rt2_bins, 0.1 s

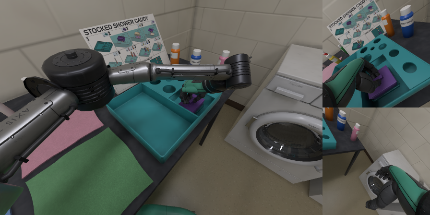R 407 -461 193, 0 0 -100, 99 -17 0, 82, tips 15 -2 124, 21 95 125, 3 95 125, -13 95 121, -27 96 106. L 547 -80 58, 13 -5 -99, -66 -75 -5, 6, tips 16 -38 123, 20 -59 125, 4 -58 125, -13 -54 121, -28 -55 109. Base. Head 6 34. Camera 183 9 391, 68 8 -73, 10 -100 -2

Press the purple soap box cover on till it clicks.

0 128 128 128 128 128 128 38 128 128 128 128 128 128 128 128 128 128 128 128 128 128 128 128 128 128 128 128 128 255 128 128 128 128 128 128 128 128 128 128 128 128 128 128 128 128 128 128 128 128
